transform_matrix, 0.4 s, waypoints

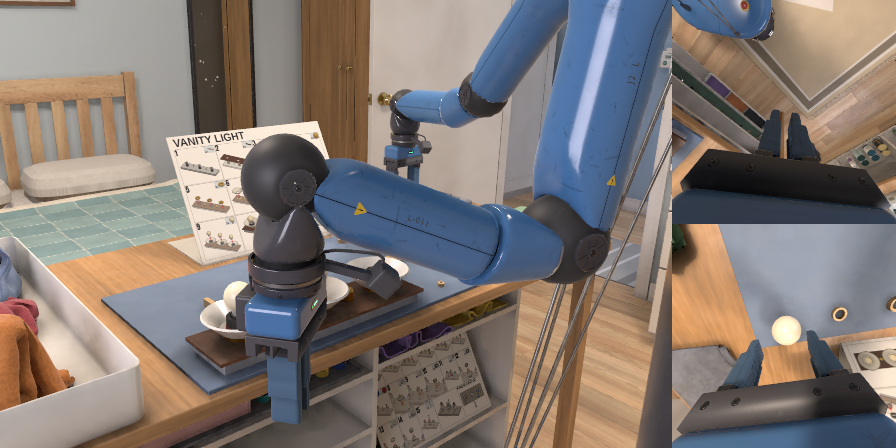R 415 -651 898, 0 0 -100, 58 81 0, 62. L 370 420 967, 0 0 -100, 0 100 0, 14. Base. Camera 199 927 1319, 23 -92 -31, -97 -24 0
right matrix: -0.811 0.585 0.000 0.415 0.585 0.811 0.004 -0.651 0.002 0.003 -1.000 0.898; gripper: 0.062
left matrix: -1.000 0.003 -0.001 0.370 0.003 1.000 -0.004 0.420 0.001 -0.004 -1.000 0.967; gripper: 0.014
base: 0.000 0.000 0.000

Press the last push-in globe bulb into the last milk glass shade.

right matrix: -0.811 0.585 0.000 0.416 0.585 0.811 0.001 -0.648 0.001 0.001 -1.000 0.891
